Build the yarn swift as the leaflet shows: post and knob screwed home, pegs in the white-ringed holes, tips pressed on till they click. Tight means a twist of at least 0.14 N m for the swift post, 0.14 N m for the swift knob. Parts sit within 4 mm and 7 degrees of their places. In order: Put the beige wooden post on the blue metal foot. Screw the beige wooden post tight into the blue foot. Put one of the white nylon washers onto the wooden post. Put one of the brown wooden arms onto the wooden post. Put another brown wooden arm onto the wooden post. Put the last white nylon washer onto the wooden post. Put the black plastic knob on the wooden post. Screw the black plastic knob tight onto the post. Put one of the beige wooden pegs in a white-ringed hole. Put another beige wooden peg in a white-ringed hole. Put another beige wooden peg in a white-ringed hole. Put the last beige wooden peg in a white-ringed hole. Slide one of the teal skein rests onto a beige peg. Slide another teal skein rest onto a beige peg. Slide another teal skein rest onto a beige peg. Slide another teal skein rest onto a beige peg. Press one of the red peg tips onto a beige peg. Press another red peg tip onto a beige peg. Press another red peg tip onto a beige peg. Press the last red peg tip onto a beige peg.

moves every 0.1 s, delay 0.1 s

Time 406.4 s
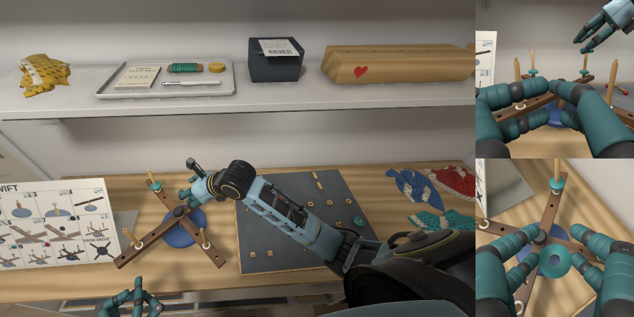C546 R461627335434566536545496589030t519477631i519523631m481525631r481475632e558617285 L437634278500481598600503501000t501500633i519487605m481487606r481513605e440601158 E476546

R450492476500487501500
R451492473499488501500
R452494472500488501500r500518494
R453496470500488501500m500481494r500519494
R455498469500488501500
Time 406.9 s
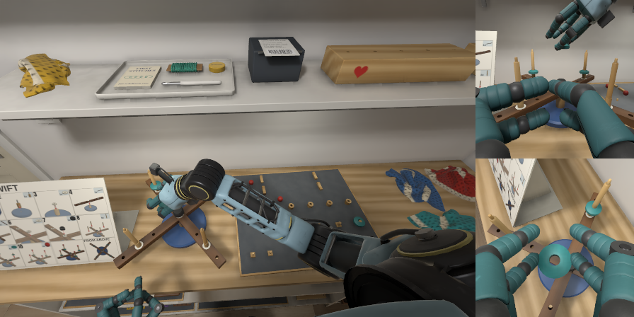C546 R442624326429566524529496596030t519477631i519523631m481525631r481475632e544616289 L437634278500481598600503501000t501500633i519487605m481487606r481513605e440601158 E476546

R456499468500490500500e467493500
R459500468499491500500
R462502468499493500500m500480494
R469502473500494501500
R478502479500496501500r500520493
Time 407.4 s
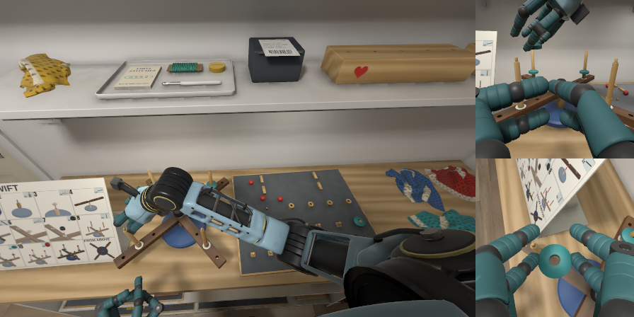C546 R425624314427566514516496599030t519477631i519523631m481525631r481475631e531613289 L437634278500481598600503501000t501500633i519487605m481487606r481513605e441601158 E476546

R486501486500497501500
R494500492m500479493
Rr500520493
hold
Rr500521493
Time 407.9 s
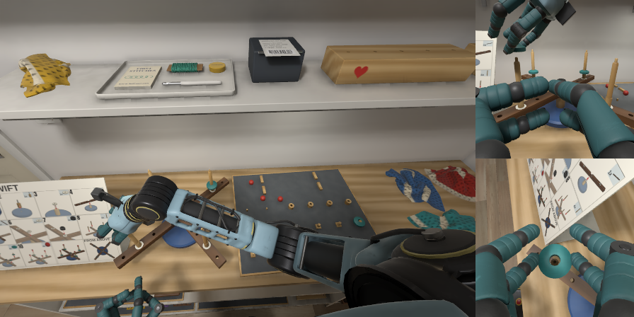C546 R418625309426566511512497599030t519477631i519523631m481525631r481475631e527612287 L437634278500481598600503501000t501500633i519487605m481487606r481513605e441601158 E476546

Rm500478493
hold
hold
Rr500521492
R503499499m500477492r500522492
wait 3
Rm500476492
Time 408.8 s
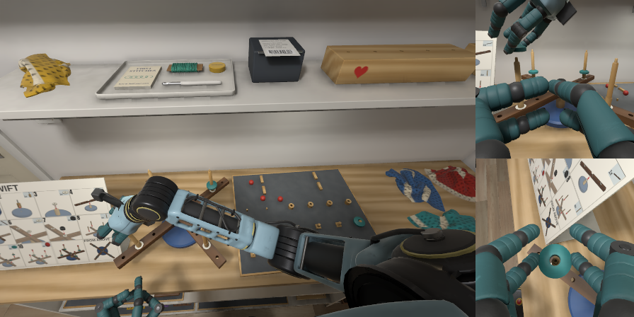C546 R419625309426566511512497599030t519477631i519523631m481525631r481475631e527613287 L437634278500481598600503501000t501500633i519487605m481487606r481513605e441601158 E476546

hold
Rr500523492
hold
R500501500m500475491
R499503500
R499504501r500523491
R500505501
R501506500
R501507500m500474491r500524491
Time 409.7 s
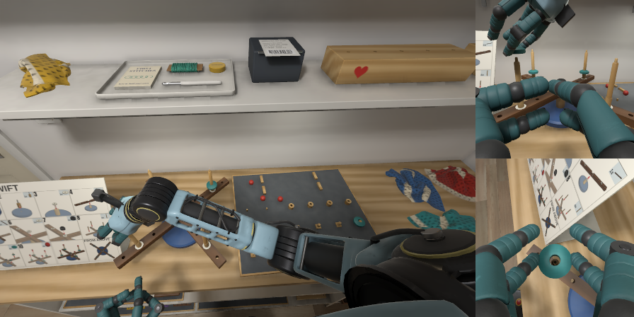C546 R418626309426566511512497599030t519477631i519523631m481525631r481476631e527613287 L437634278500481598600503501000t501500633i519487605m481487606r481513605e441601158 E476546

R501507500
R501507500m500474490
R501507499
R501508499m500473490
R501508499
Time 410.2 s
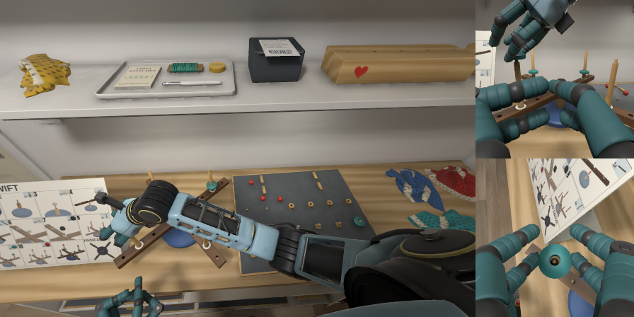C546 R418629309426566511512497599030t519477631i519523631m481525631r481476631e528613287 L437634278500481598600503501000t501500633i519487605m481487606r481513605e441601158 E476546

R501508499
R502507499r500525491
R502507499
R501507500
R501508500m500472489
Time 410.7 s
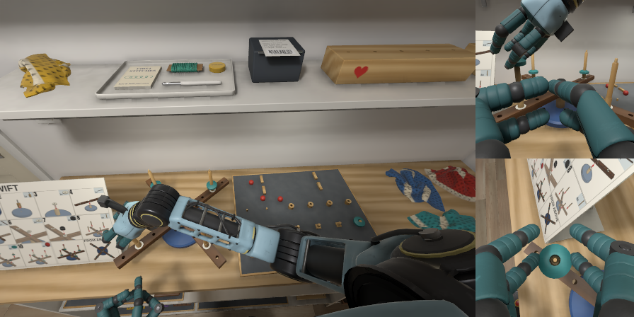C546 R418632309426566511512497599030t519477631i519523631m481525631r481476631e528614286 L437634278500481598600503501000t501500633i519487605m481487606r481513605e441601158 E476546

R501507500
R501507500
R501507499r500526490
R501508499m500471489
R501508499
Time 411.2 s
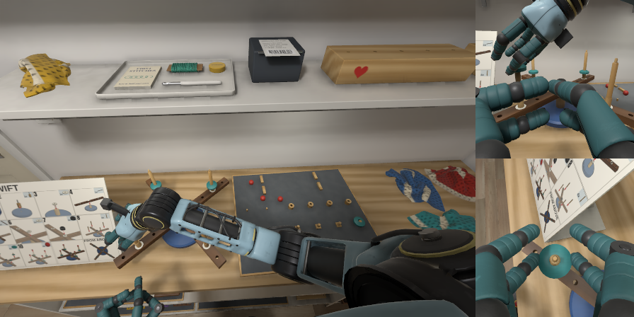C546 R418635309426566511512497599030t519477631i519523631m481525631r481476631e529614285 L437634278500481598600503501000t501500633i519487605m481487606r481513605e441601158 E476546

R502508499
R502508499m500471488
R502508499
R501507499r500527490
R501507500m500470488
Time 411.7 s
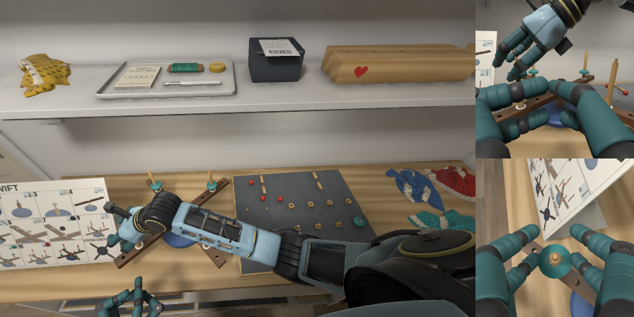C546 R418639309426566511512497599030t519477631i519523631m481525631r481476631e530615284 L437634278500481598600503501000t501500633i519487605m481487606r481513605e441601158 E476546

R501507500
R501508500
R501508499e502500502
R501507499
R502507499m500470487r500528489
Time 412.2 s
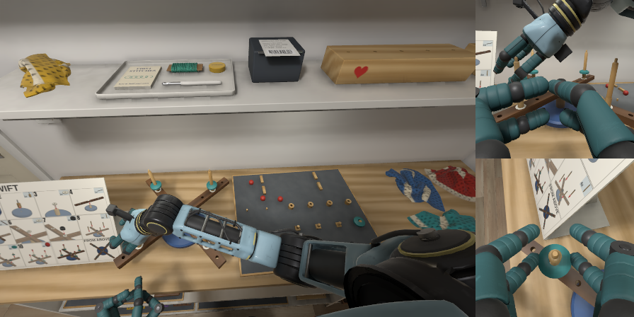C546 R418642309426566511512497599030t519477631i519523631m481524631r481475631e530615284 L437634278500481598600503501000t501500633i519487605m481487606r481513605e441601158 E476546

R502507500
R502508500
R501508500
R501508500m500469487r500529489
R501507499
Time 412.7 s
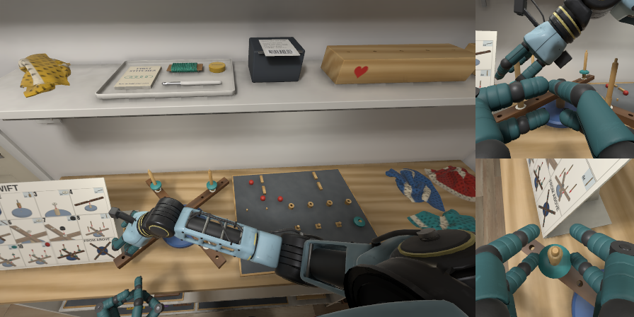C546 R418644309426566511512497599030t519477631i519523631m481524631r481475631e531615284 L437634278500481598600503501000t501500633i519487605m481487606r481513605e440601158 E476546

R501507499
R501507499
R501508500
R501508500r500530488
R501508500m500469486
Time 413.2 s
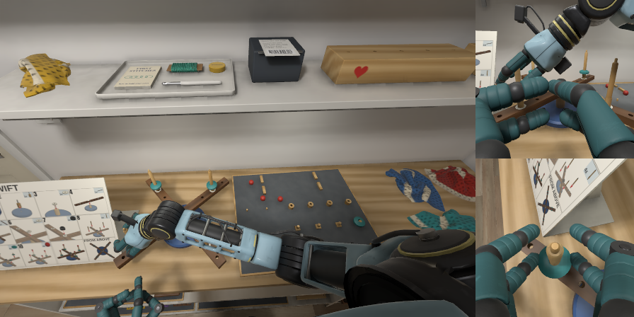C546 R418647309426566511512497599030t519477631i519523631m481524631r481475631e531616283 L437634278500481598600503501000t501500633i519487605m481487606r481513605e440601158 E476546

R501507499
R502507499
R502505499
hold
R501501500m500468486r500531487
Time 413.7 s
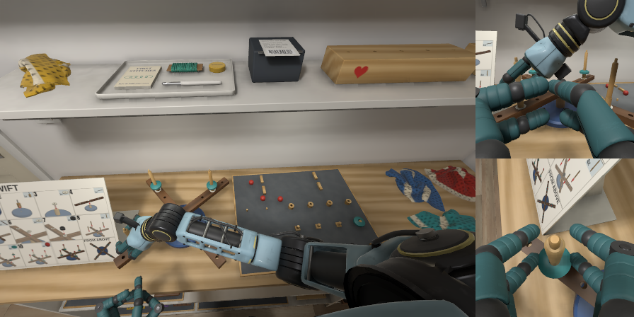C546 R418651309426566511512497599030t519477631i519523631m481524631r481475631e531616283 L437634278500481598600503501000t501500633i519487605m481487606r481513605e441601158 E476546

hold
hold
hold
Rt500489500i500511500m500478490r500522491
Rt500488500i500512500m500481491r500519492
Rm500482492r500517493
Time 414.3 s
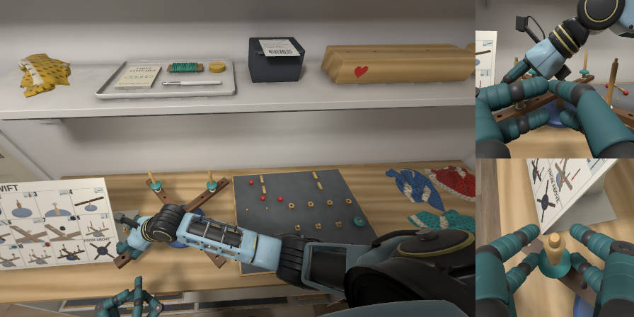C546 R418651309426566511512497599033t519475631i519525631m481524631r481475631e531616283 L437634278500481598600503501000t501500633i519487605m481487606r481513605e441601158 E476546

Rm500484493r500515493
Rm500486495r500514495
Rm500488496r500512496
Rm500490497r500511497
Rm500492497r500509497
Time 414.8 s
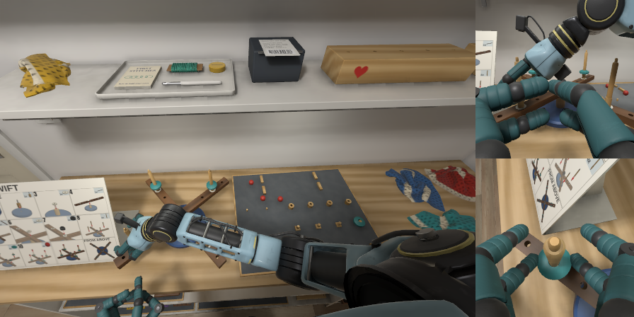C546 R418651309426566511512497599053t519465631i519535631m481524629r481474630e531616283 L437634278500481598600503501000t501500633i519487605m481487606r481513605e441601158 E476546

Rm500494498r500507498
Rm500495499r500506498
Rm500497499r500504499
Rm500499500r500502500
Rm500500501r500501500
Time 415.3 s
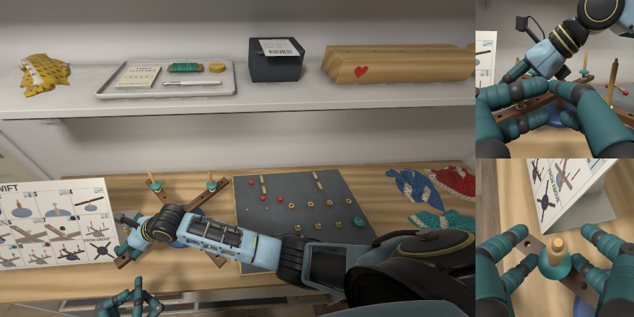C546 R418651309426566511512497599054t519465631i519535631m481526629r481474629e531616283 L437634278500481598600503501000t501500633i519487605m481487606r481513605e440601158 E476546

Rm500501501r500499501
Rm500503501r500497501
Rm500504501r500496501
Rm500506501r500494501
Rm500506501r500494501
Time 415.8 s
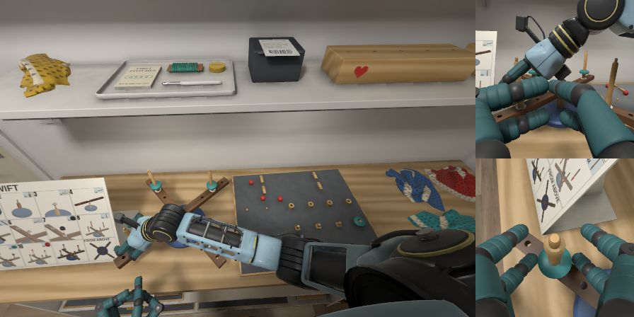C546 R418651309426566511512497599054t519465631i519535631m481529631r481472630e531616283 L437634278500481598600503501000t501500633i519487605m481487606r481513605e440601158 E476546

Rm500505500r500495500
hold
Rr500498500
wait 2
R502495499
R505489498
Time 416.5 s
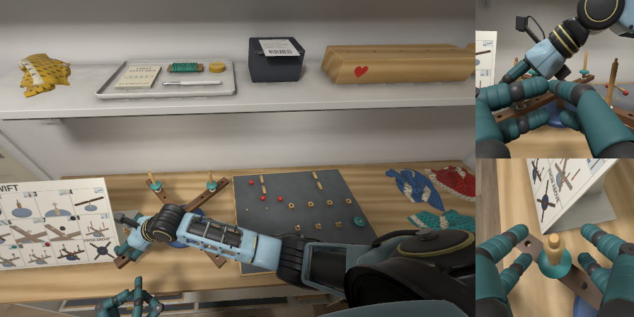C546 R418651309426566511512497599054t519465631i519535631m481535631r481465631e531616283 L437634278500481598600503501000t501500633i519487605m481487606r481513605e440601158 E476546

R509479497
R514470497
R519462497
R524458498
R529458503500502500500
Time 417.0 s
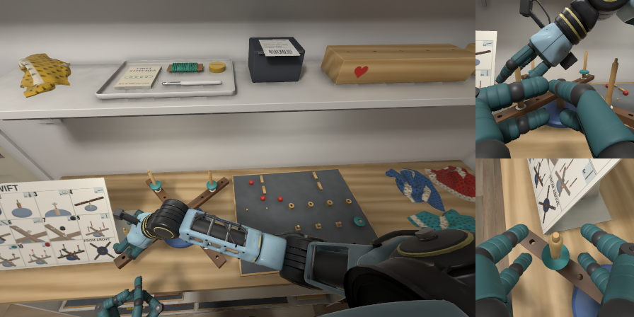C546 R421645308425566511512497599054t519465631i519535631m481535631r481465631e534616283 L437634278500481598600503501000t501500633i519487605m481487606r481513605e441601158 E476546

R532459510500504500500e519499510
R536463521500506500500
R538467529500506500500
R541474534499507500500
R542480536500507500500
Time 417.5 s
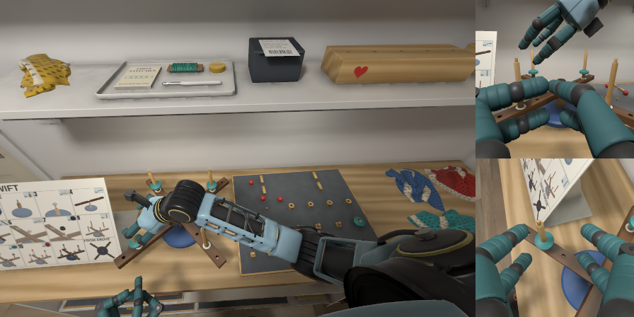C546 R432630312426566515516497599054t519465631i519535631m481535631r481465631e541616287 L437634278500481598600503501000t501500633i519487605m481487606r481513605e440601158 E476546

R544489534500508500500
R545496532500510500500
R547502530500511500500
R549505528500512500500e538500496
R550508527500512500500
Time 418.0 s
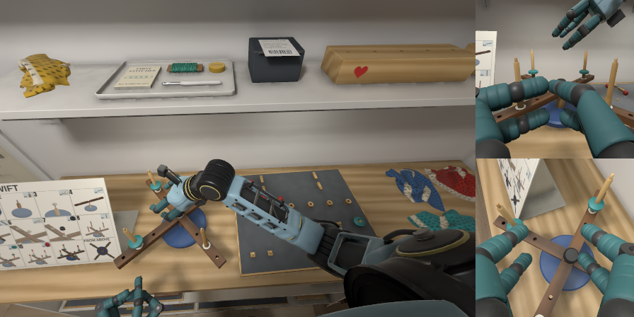C546 R450624326428565523528497596054t519465631i519535631m481535631r481465631e552616288 L437634278500481598600503501000t501500633i519487605m481487606r481513605e440601158 E476546

R551510525500512499500
R551511523500512499500
R551511520500512499500
R551512516500512500500
R551512512501513500500
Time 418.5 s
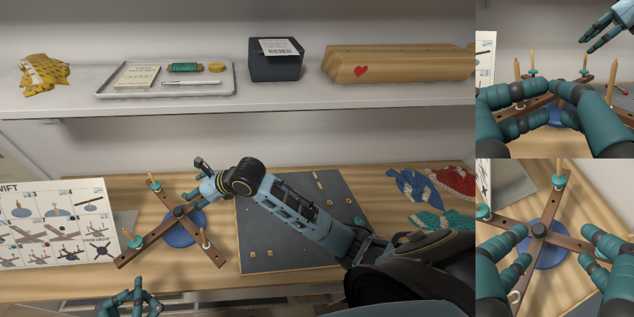C546 R467627335432566533541498591054t519465631i519535631m481535631r481465631e567615285 L437634278500481598600503501000t501500633i519487605m481487606r481513605e440601158 E476546

R552513509501513500500
R552514508501514499500
R552515507500514499500
R552516507500514499500e534487471
R553517506500514499500
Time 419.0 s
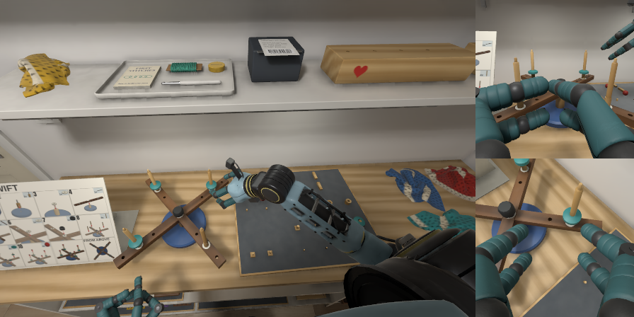C546 R489632340439565545558497582054t519465631i519535631m481535631r481465631e581613275 L437634278500481598600503501000t501500633i519487605m481487606r481513605e440601158 E476546

R553517505500514499500
R554517504500514500500
R554518503500514500500
R554518503500514499500
R554518503500514499500
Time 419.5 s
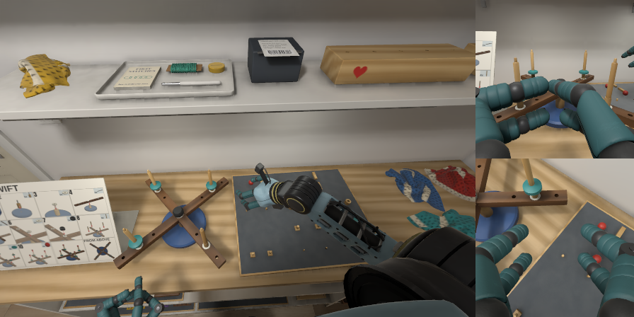C547 R514640342448565555571498570054t519465631i519535631m481535631r481465631e597608261 L441634277500481598600503500000t501500633i519487605m481487606r481513605e444602157 E476546

R554518502501515499500
R555517501500515499500e511487466
R555517500500515499500
R555516500500514499500
R555516499500514499500
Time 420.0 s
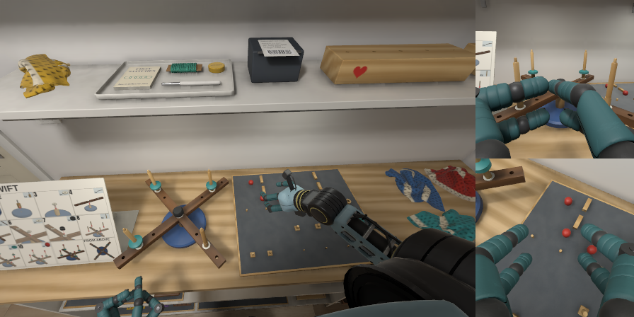C547 R533646343458566563582498557054t519465631i519535631m481535631r481465631e603603249 L441634278500481598600503500000t501500633i519487605m481487606r481513605e444602157 E476546

R555516497500514499500
R556515496500514499500
R558513496500514500500e504485474
R562512495500513500500
R565511495500513500500
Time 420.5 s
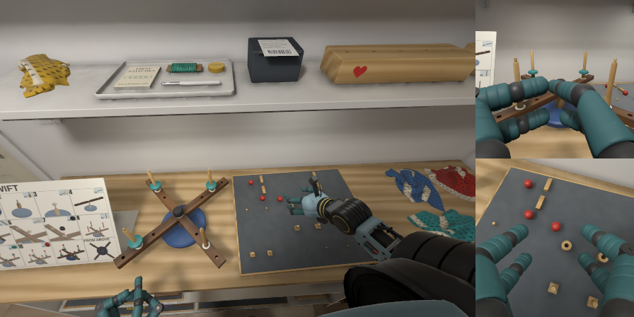C546 R550651343470566569591497542054t519465631i519535631m481535631r481465631e600597239 L437634278500481598600503501000t501500633i519487605m481487606r481513605e440601158 E476546

R569510495500512499500
R570509496501512499500e503485483
R571508496501512499500e496493483
R570508496500512499500e489504483
R567507495500513499500e483512484
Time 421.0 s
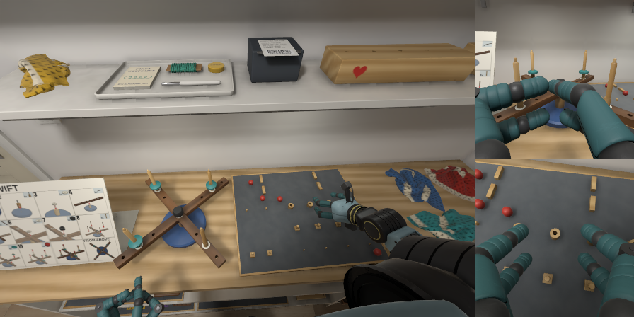C546 R575655342481566573596498527054t519465631i519535631m481535631r481465631e602590232 L437634278500481598600503501000t501500633i519487605m481487606r481513605e440601158 E476546

R563508495500513499500e479519487
R558509495500513499500e476524491
R553511495500512500500e479522496
R545513496500512500500
R537515496500512500500
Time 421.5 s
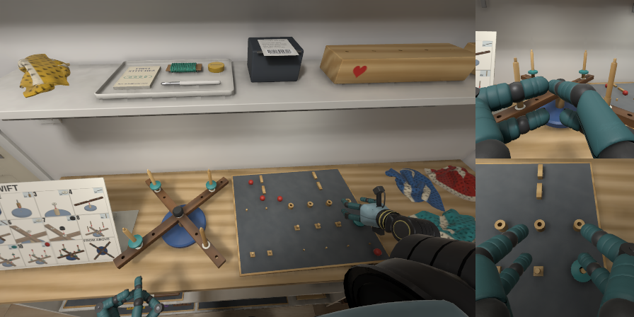C546 R603658340494566575599497510054t519465631i519535631m481535631r481465631e596595228 L437634278500481598600503501000t501500633i519487605m481487606r481513605e440601158 E476546

R525519497500512499500
R516523498500511499500
R508530499500509499500
R504535499
R501532499500504500500
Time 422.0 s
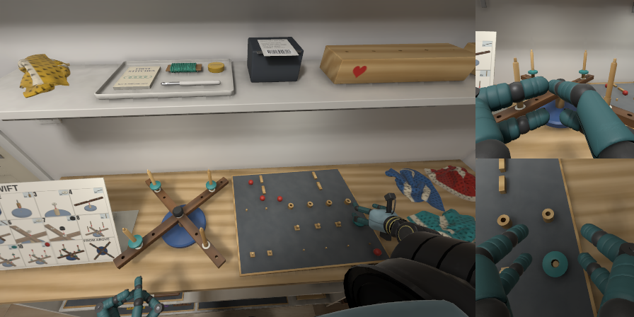C546 R613665339504566575600497496054t519465631i519535631m481535631r481465631e590602229 L437634278500481598600503501000t501500633i519487605m481487606r481513605e440601158 E476546

R500525499
R499516499
hold
hold
hold
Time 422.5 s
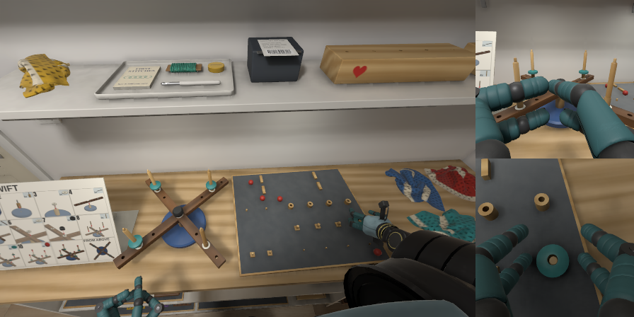C546 R614675338508565575600498492054t519465631i519535631m481535631r481465631e588605232 L437634278500481598600503501000t501500633i519487605m481487606r481513605e440601158 E476546

R499500500
hold
hold
hold
R498499500
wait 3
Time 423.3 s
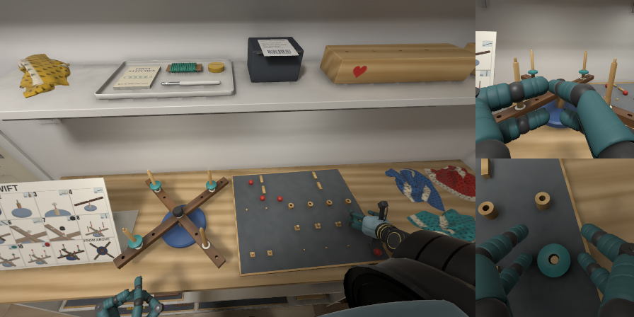C546 R614676338508566575600497492054t519465631i519535631m481535631r481465631e588605232 L437634278500481598600503501000t501500633i519487605m481487606r481513605e440601158 E476546

R498502501i500499500r500501500
R497504502t500504499i500494499m500494499r500506499
Rt500503500i500497500m500496500r500503500
Rt500505499i500494499m500493499r500506499
Rt500500501i500499500m500500501r500501500
Rt500500501
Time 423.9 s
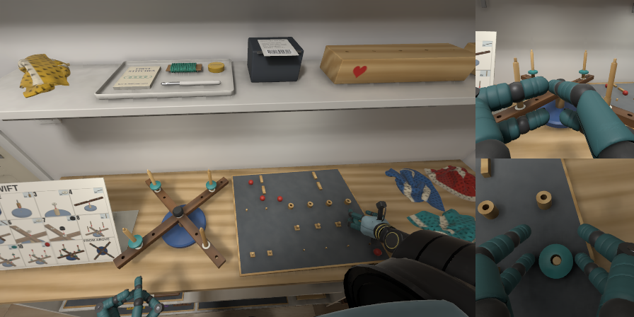C546 R613677339508566575600497492047t519468631i519531631m481531631r481469631e587606232 L437634278500481598600503501000t501500633i519487605m481487606r481513605e440601158 E476546

Ri500501501m500502501r500499501
hold
Rt500506499i500495500m500495499r500505500
Rm500494500
Rt500506500
Rt500504500i500495500m500495500r500505500
Rt500501499i500497499m500497499r500503499
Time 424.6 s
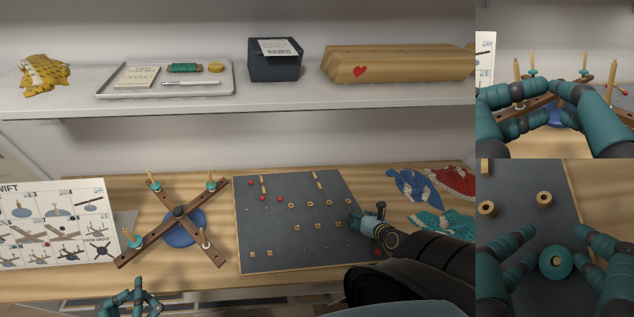C546 R613677339508566575600497492038t519473631i519527631m481528631r481473631e587606233 L437634278500481598600503501000t501500633i519487605m481487606r481513605e440601158 E476546

Rt500504499i500492498m500492498r500508498
Rt500507498i500488496m500486496r500514496
Rt500508498i500487496m500483495r500516496
Rr500515496
Rt500495502i500508503m500497500r500501501
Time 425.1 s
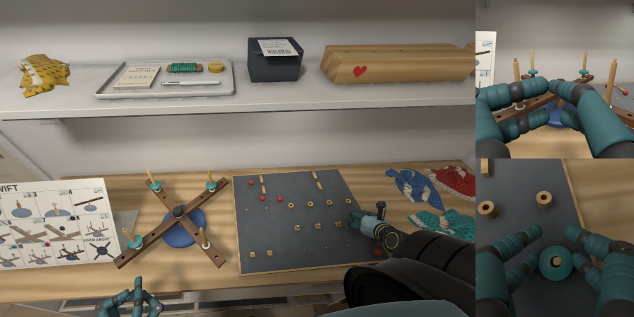C546 R613677339508566575600497492018t519481629i519516628m481526631r481476630e587606233 L437634278500481598600503501000t501500633i519487605m481487606r481513605e440601158 E476546

hold
Rt500494502m500496500
Rm500495500
R499499500m500494500
R499495500m500493499r500503499
